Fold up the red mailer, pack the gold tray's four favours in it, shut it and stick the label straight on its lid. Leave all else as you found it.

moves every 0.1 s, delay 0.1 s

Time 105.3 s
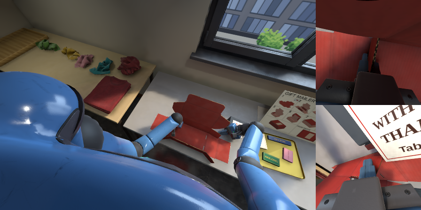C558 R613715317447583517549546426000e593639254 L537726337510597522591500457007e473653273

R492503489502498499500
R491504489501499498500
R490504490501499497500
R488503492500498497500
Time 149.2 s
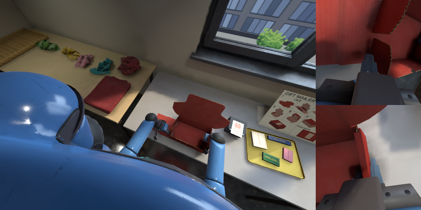C558 R593724308512596526591500458013e559655220 L522718321550586495579452463000e456655254

hold
L501501502500499500500
L497498507500499498500
L494494513501498495500
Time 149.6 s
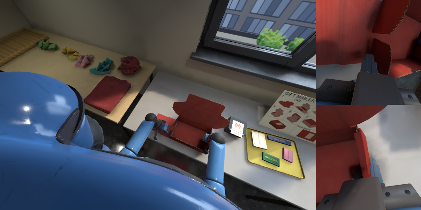C558 R593724308512596526591500458013e559655219 L522718321551586496579451463000e456655254

L491493516501498493500
L489493517501498493500
L488493518501497493500
L487494519500497493500
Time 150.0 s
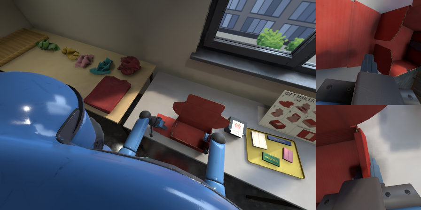C558 R593724308512596526591500458013e559655219 L517715328560580499575444465000e457655254

L485495519499498493500
L484496518499498492500
L483497518499498492500
L481498517498498493500
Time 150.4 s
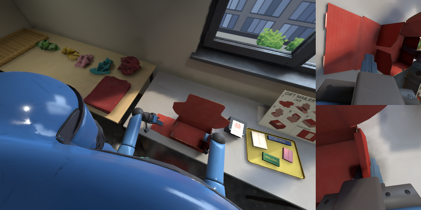C558 R593724308512596526591500458013e559655219 L508712336570571501568433468000e459655258

L481499516498498493500
L481500515498498492500
R501508501500500502500 L481500514498498493500
R501508500501499504500 L481501514498498493500
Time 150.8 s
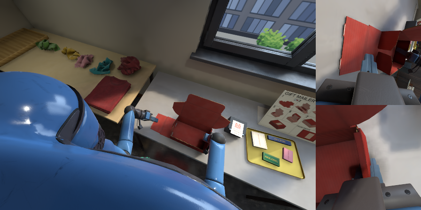C558 R593724308512596526591500458013e559655219 L500712341578563501561426472000e460655263

R501507500501499504500 L483503514498499494500
R501507500501500505500 L484505513498499494500
R501506500501500505500 L486506511499498494500
R501506500502500505500 L488506508499498495500
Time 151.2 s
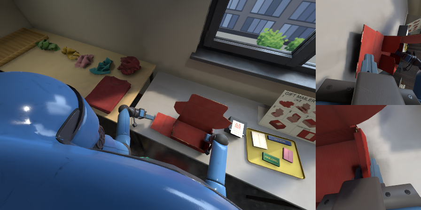C558 R593724308506596528591507459013e559655219 L492713347584555501553419475000e458654271

R501506500502500506500 L493504505
R501505500502500506500
R501506500501500505500
R500506500501500505500
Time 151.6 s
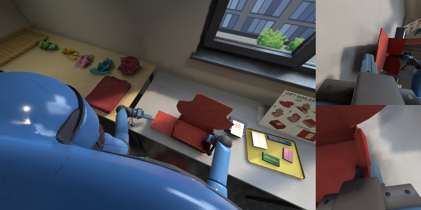C558 R593724307499595532590515459013e559655218 L490714348586552502551417476000e456654275

R501506500501500504500
R501505500501499504500
hold
hold
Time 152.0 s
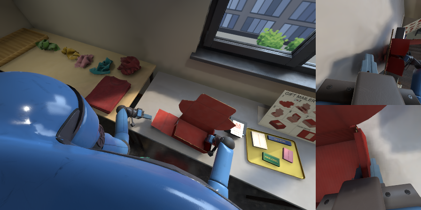C558 R593724307493594534589521460013e559655219 L490714348585552502551417476000e456654275

hold
hold
L504504500499500499500
L508508498498500498500
L510509497499500497500
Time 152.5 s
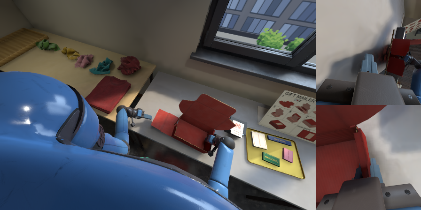C558 R593724307493594534589521460013e559655219 L491715348586551502550416477000e456654276

L511509497499500497500
L513510496498500497500
L514510495498500497500
R500506501499500499500 L514508496499500498500
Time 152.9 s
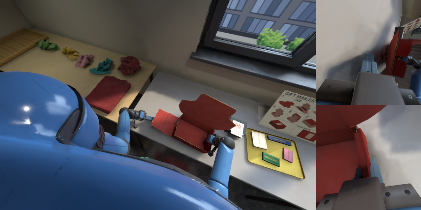C558 R593724307493594534589521460013e559655219 L495719346588547500546414479000e457653277

R500506501498500498500 L514506496499500498500
R500506501498500497500 L514504495499500498500
R500506501498500497500 L512503496
R500506501498500497500 L507500498
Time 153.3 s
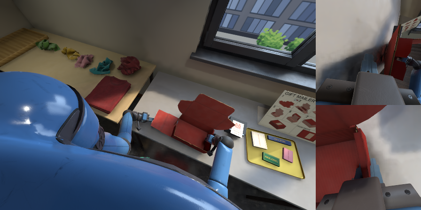C558 R593724308497594533590517460013e559655219 L501722344590544500543412480000e458653278

R500506501497500496500 L503498500
R500507501497500496500 L503497500
R500507500497500497500 L504497500499501500500
R500507500497500497500 L505496501
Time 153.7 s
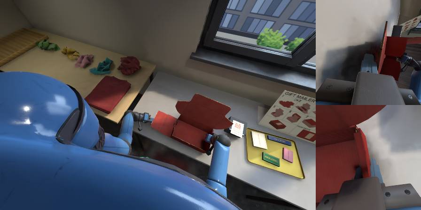C558 R593724308503595530591510459013e559655219 L503721343590544500543412480000e458654276

R499508500497500496500 L506495501
R499509500497500496500 L507495499499501500500
R500509500497500497500 L508495499499502501500
R500510500498500497500 L509494500500502502500
